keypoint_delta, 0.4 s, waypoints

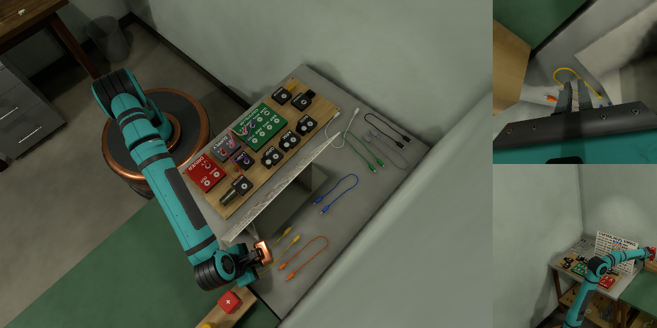R -31 1001 136, 48 85 21, -37 -3 93, 12. Camera 1019, -6 90 43, 100 7 0

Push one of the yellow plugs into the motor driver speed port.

R502507503497502504495501504
